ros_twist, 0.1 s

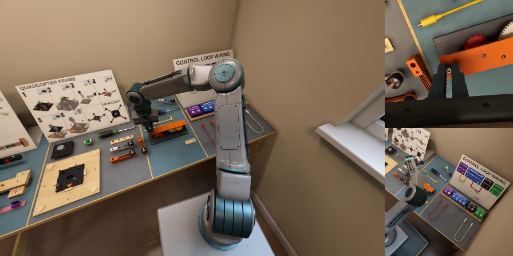R 530 191 74, 1 0 -100, -11 -99 0, 8. Base. Camera -2 127 642, 63 -19 -75, -29 -96 0

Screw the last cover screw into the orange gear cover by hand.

twist: {linear: {x: 0.000, y: 0.000, z: 0.000}, angular: {x: 0.04, y: -0.02, z: -2.07}}
gripper: {position: 0.000}
cmd_vel: {linear: {x: 0.000, y: 0.000}, angular: {z: 0.00}}
